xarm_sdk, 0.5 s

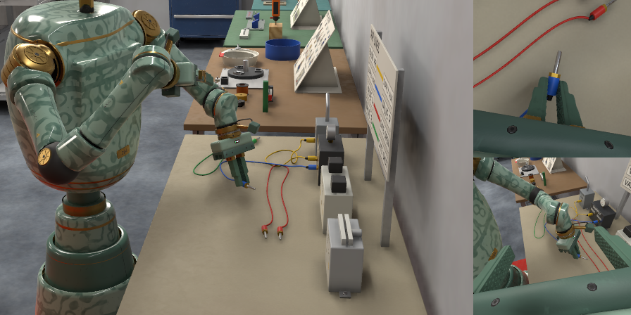R 429 -127 390, -14 90 -40, 97 21 13, 110. L 487 59 76, 36 -14 -92, -36 -93 0, 14. Base. Camera 1245 -1532 851, -41 83 -37, 90 44 0
right.set_servo_cartesian([429.3, -127.5, 389.7, 161.8, -65.0, 119.0])
right.set_gripper_position(850)
left.set_servo_cartesian([487.1, 59.1, 76.3, 179.7, -22.8, -20.8])
left.set_gripper_position(105)
base.move(0.0, 0.0, 0.0)

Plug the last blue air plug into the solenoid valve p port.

right.set_servo_cartesian([429.4, -127.5, 389.7, 161.7, -65.0, 119.1])
left.set_servo_cartesian([584.4, 94.3, 66.1, 180.0, -22.9, 18.1])
left.set_gripper_position(3)
base.move(0.2, 0.0, 0.0)
